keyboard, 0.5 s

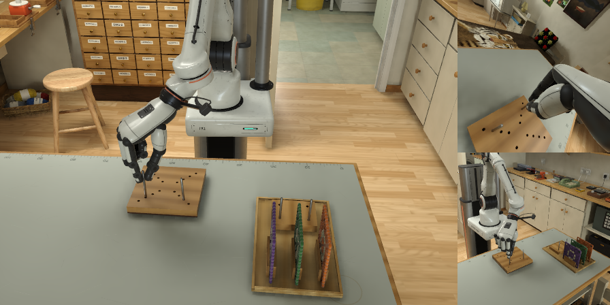R -212 676 896, -8 99 -9, -89 -11 -44, 0, tips 22 54 177, 23 76 179, 9 64 89, -14 61 79, -32 59 72. Base. Camera 772, 0 56 83, 100 -1 0

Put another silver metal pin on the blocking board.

> f3 thumb -1 -1 -1 index 1 -1 -1
